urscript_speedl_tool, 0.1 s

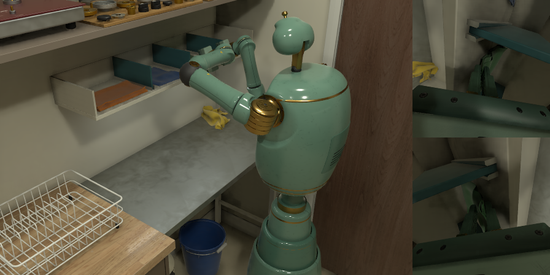R 9 616 1941, -80 41 44, 33 91 -26, 17. L -56 617 1857, -63 42 66, -34 -91 26, 5. Base. Camera 1919, 0 48 88, 100 1 0

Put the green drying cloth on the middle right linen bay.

speedl(in_tool([-0.002, -0.005, -0.004, 0.00, 0.00, 0.00]), a=5) # right
rq_move(203) # right
speedl(in_tool([0.000, 0.000, 0.000, 0.00, 0.00, 0.00]), a=5) # left
rq_move(204) # left
set_base([0.000, 0.000, 0.00])
